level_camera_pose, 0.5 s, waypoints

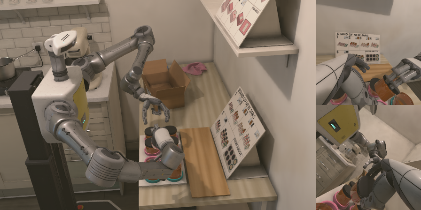R -49 928 1268, -9 71 70, -27 -69 67, 65, tips 12 12 134, 26 93 135, 7 95 136, -11 47 60. L -58 884 1373, 8 76 -64, -99 0 -13, 85, tips 11 -1 133, 26 -103 136, 7 -102 135, -11 -46 67. Base. Camera 1101, -3 50 86, 100 5 0
R488732567491571570473431567065t500500500i500500500m500500500r500500500 L486721593508576436401500487085t500500500i500500500m500500500r500500500 B500500500

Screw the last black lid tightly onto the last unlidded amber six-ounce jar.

R483734572491588547416468544050t504538491i498481498m500479496 L487715630507583444401500488094t499505500i500498500m499496500r500502504
